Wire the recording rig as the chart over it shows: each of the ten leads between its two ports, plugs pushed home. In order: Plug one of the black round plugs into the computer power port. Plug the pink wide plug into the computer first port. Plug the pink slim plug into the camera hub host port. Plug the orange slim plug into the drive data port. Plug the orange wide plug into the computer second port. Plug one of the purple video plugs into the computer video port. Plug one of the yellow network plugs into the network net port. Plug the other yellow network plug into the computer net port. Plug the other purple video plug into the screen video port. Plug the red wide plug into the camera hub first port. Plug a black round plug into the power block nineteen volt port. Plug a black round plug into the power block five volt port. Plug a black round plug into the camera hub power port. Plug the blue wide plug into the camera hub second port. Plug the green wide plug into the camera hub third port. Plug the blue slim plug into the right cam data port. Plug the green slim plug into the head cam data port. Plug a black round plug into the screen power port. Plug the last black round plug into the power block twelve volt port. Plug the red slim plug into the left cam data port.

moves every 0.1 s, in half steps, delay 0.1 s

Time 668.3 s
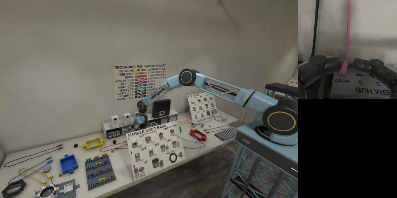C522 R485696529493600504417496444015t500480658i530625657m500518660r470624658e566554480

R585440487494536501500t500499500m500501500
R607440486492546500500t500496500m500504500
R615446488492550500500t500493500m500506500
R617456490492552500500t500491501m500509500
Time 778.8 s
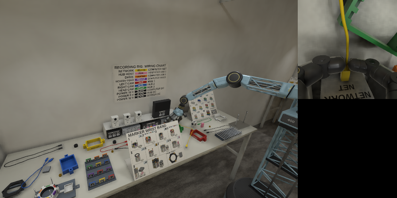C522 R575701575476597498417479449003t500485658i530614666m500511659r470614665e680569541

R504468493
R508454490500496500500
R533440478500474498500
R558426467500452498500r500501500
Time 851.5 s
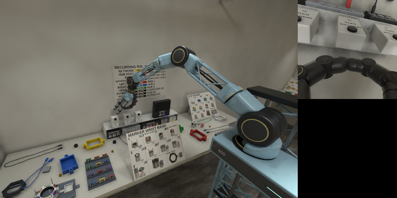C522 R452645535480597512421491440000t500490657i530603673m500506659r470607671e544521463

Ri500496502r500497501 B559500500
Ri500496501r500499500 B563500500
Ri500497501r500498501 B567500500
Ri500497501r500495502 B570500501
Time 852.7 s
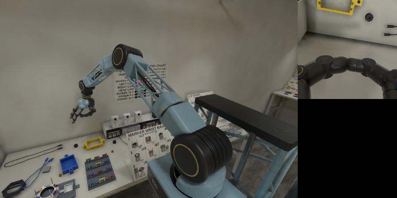C522 R374645495480597512421491440000t500490657i530595676m500506659r470595676e467521423

B562500500
B558500500
B553500501
B548500501
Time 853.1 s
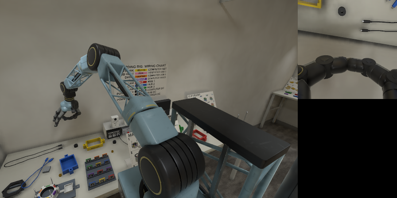C522 R350645483480597512421491440000t500490657i530595676m500506659r470595676e443521411

B542500500
B535500500
B529500500
B522500500
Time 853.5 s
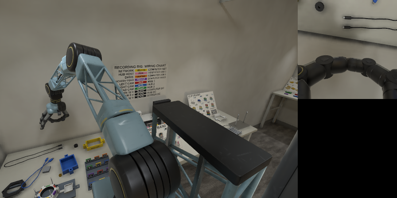C522 R334645474480597512421491440000t500490657i530595676m500506659r470595676e427521402

B515500500
B507500500
hold
hold
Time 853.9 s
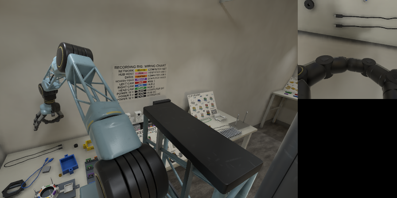C522 R328645471480597512421491440000t500490657i530595676m500506659r470595676e421521399

hold
hold
hold
R502506500
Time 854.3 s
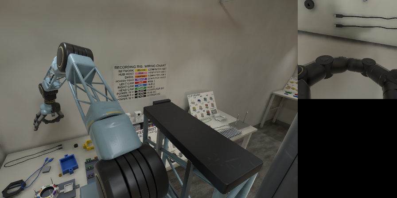C522 R328645471480597512421491440000t500490657i530595676m500506659r470595676e421521399

R502540500
R504578501
R503600503
R505600503500500500500
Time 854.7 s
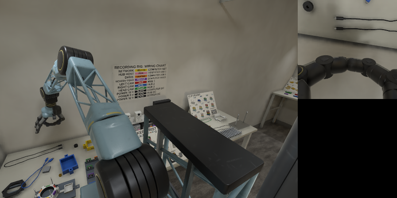C522 R328653471480597512421491440000t500490657i530595676m500506659r470595676e420526401

R506598501
R504598501500500500500
R504600501
R504594501
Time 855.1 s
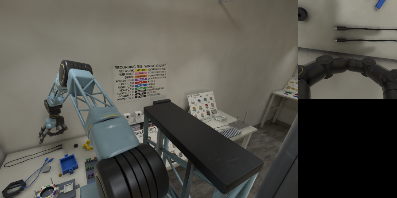C522 R329675472481597511421491440000t500490657i530595676m500506659r470595676e416540404

R504560501
hold
hold
hold
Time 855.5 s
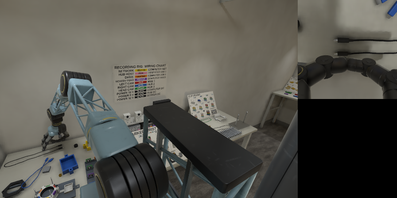C522 R330688472480597511421491440000t500490657i530595676m500506659r470595676e414550406

R494528509
R490554518
R490564518
R490554516
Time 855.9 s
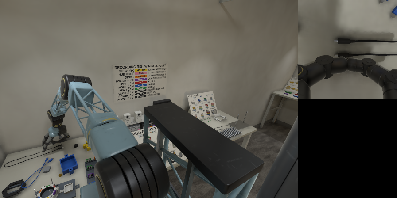C522 R329694474481597511421491440000t500490657i530595676m500506659r470595676e413557407

R496542507
R500532502
R500524500
R501518496
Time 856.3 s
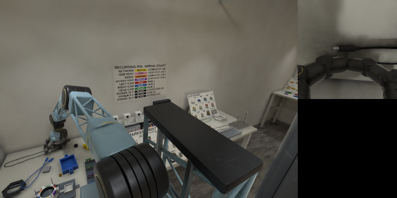C522 R327703476481597511421491440000t500490657i530595676m500506659r470595676e412568407

R504516491
R508514483
R515514470
R518512463503500495500
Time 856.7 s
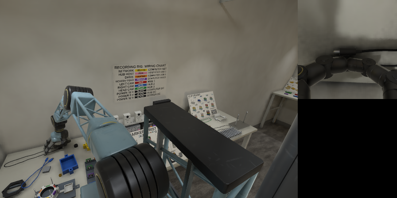C522 R328705475479597510421489440000t500490657i530598675m500506659r470595676e413568408

R519510459
R519508459
R521508458
R521506461
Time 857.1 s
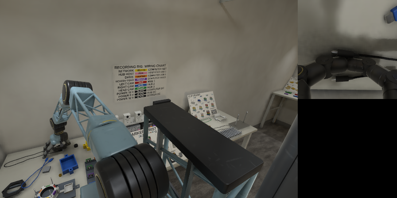C522 R331705468479597510420488441000t500490657i530600674m500506659r470595676e413560407

R514506474
hold
R505508495
hold
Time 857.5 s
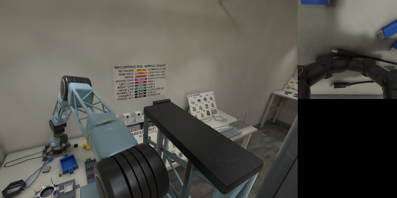C522 R334705463479597510420489441000t500490657i530600674m500506659r470595676e413555406

hold
hold
R503496497t500511493i500495502m500482488r500501499
R500482498t500507496i500504498m500488493r500510495
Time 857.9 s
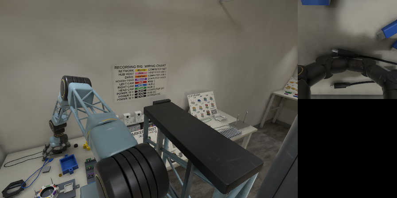C522 R334705463479597510420489441000t500490657i530600673m500506659r470595676e413555406

R500470502t500499499i500512493m500500498r500523486
R500458498502502498500t500492501i500519488m500510501r500522486
R509444475500526498500t500491501i500516489m500510501r500516489
R518430455501552496500i500512491m500508501r500510492
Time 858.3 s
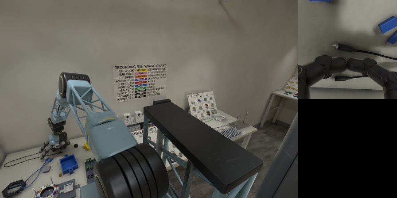C522 R334699463480597511420491441000t500487657i530610668m500509659r470614665e413550405

R520424447501564496500i500508494r500507495
R519428451499568496500t500499500i500506495
R516440463497568495500
R510452471497568495500
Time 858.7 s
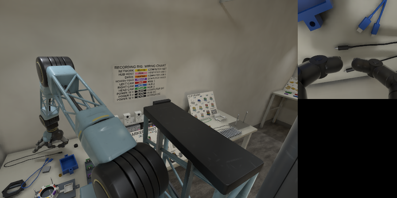C522 R338684453488598518402492480013t500480658i530623658m500517660r470624657e403530389

R506472481497568495500
R500488492497566495500
R493506503497566495500
R489518512497566497500
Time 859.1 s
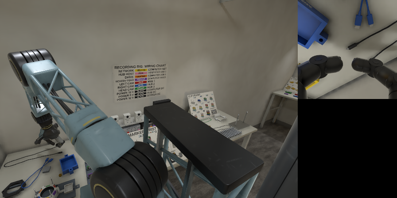C522 R340677449498598519403493524013t500480658i530625656m500517660r470625657e394526376

R483526523498566500500
R480530535498566500500
R477534542498566500500
R476532544498560500500
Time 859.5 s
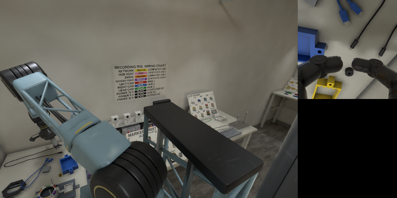C522 R337681453508599515426495568013t500480658i530625656m500517660r470625657e387541374

R486520528500538500500
hold
R500498500
hold
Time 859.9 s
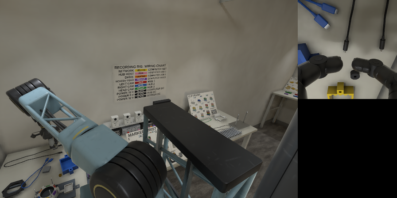C522 R333687460513599510455497589013t500480658i530625656m500517660r470625657e385555377

R500506500
R497528497500500500500
R493552496500502500500
R492564498
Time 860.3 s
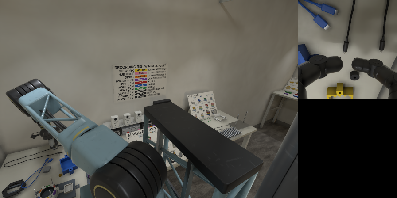C522 R333689459513599510455496589013t500480658i530625656m500517660r470625657e385557377

R496556499500502502500
R498542498
R498532500
R500526500
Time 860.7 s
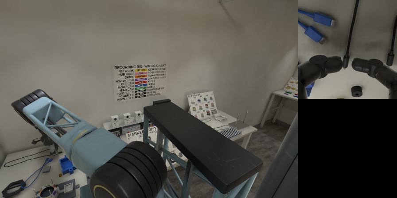C522 R332700459513599510456497590013t500480658i530625656m500517660r470625657e385568379

R500518500
R502514498
R500512498
R500506500
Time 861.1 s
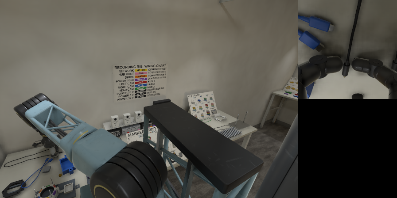C522 R332705459512599510456497590013t500480658i530625656m500517660r470625657e385572379

hold
Rt500502500m500498500
Rt500505500m500495500
Rm500495500
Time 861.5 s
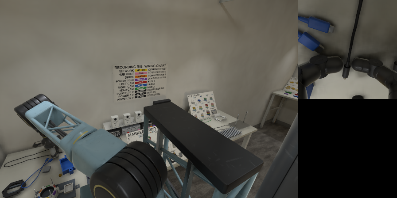C522 R332706459512599510456496590011t500482658i530625656m500516660r470625657e385572379

Rm500495500
Rt500503500m500495500
Rt500503500m500495500
R498498500t500504500m500496500
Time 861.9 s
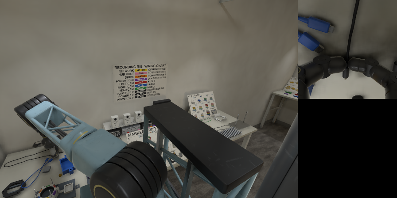C522 R332706459512599510456496590001t500486658i530625656m500510660r470625657e385572379

Rt500500499i500499501m500497499r500499501
R500498500t500503498i500495505m500494496r500495504
R502492500i500493506r500493506
R500482500i500493506r500493506
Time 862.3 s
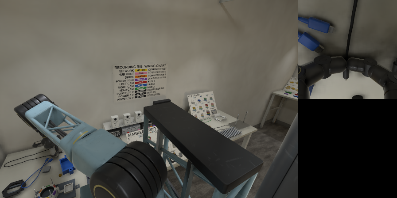C522 R332706459512599510456496590000t500487658i530624658m500509660r470623658e385572379

R500472500i500492506r500492506
R502466500i500492506m500495498r500492506
R500464502i500492506r500492506
R498464502t500502499i500493505m500497498r500493504
